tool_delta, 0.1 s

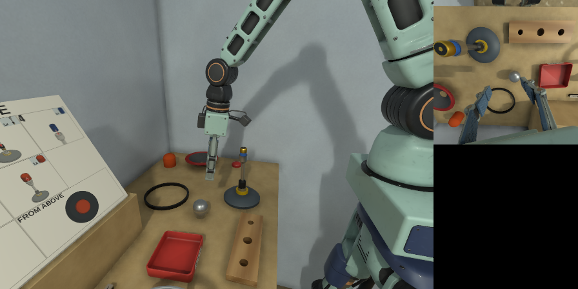R -23 290 580, -13 99 6, 0 6 -100, 77. Base. Camera 455, 0 35 94, 100 1 0

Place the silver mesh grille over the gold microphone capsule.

R478520536494511504500 B500500500
